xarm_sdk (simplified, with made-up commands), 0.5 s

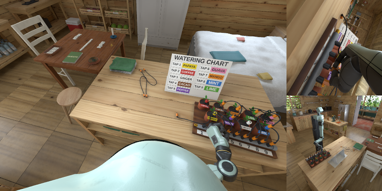R 483 -379 901, 73 -64 -24, 66 75 0, 1, tips 20 41 129, 24 67 131, 8 54 76, -13 51 68. Base. Camera 102 18 1575, 59 15 -79, 25 -97 0
arm.set_servo_cartesian([483.2, -379.2, 900.9, 178.9, 76.2, 137.4])
arm.set_gripper_position(6)
arm.move_thumb(19.9, 40.5, 128.6)
arm.move_index(24.5, 67.0, 131.3)
arm.move_middle(8.5, 53.8, 76.0)
arm.move_ring(-13.3, 51.2, 67.7)
base.move(0.0, 0.0, 0.0)

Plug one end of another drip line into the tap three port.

arm.set_servo_cartesian([483.9, -378.0, 899.9, 178.6, 76.3, 137.1])
arm.set_gripper_position(0)
arm.move_thumb(20.9, 45.5, 126.6)
arm.move_index(25.5, 61.5, 128.3)
arm.move_middle(8.5, 53.8, 77.0)
arm.move_ring(-14.1, 51.9, 68.2)
